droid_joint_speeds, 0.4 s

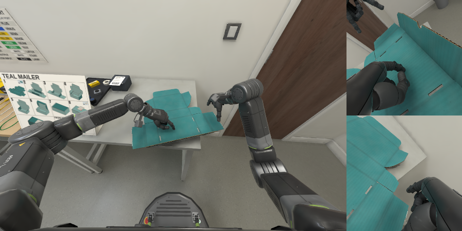R joints 38 22 -14 110 30 -101 10, 511 -203 950, -2 0 -100, 97 25 -2, 71, tips 15 -12 123, 15 106 124, 6 43 74, -10 40 66, -21 39 60. L joints 68 38 -77 95 90 -55 -32, 464 65 859, 0 -2 -100, -17 98 -2, 0, tips 33 -78 95, 29 -110 121, 6 -40 64, -10 -38 59, -22 -37 55. Torso joints 294. Base. Camera 92 1 1383, 67 1 -75, 1 -100 0

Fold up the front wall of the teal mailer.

[0.16, 0.01, -0.06, -0.46, 0.03, 0.03, -0.15, 0.26, 0.000, 0.000, 0.000, 0.000, 0.000, 0.000, 0.000, 0.000, 0.000, 0.000, 0.000, 0.000, 0.000, 0.000, 0.000, 0.00, 0.00, 0.00, 0.00, 0.00, 0.00, 0.00, 1.00, 0.000, 0.000, 0.000, 0.000, 0.000, 0.000, 0.000, 0.000, 0.000, 0.000, 0.000, 0.000, 0.000, 0.000, 0.000, 0.000, 0.000, 0.000, 0.000]
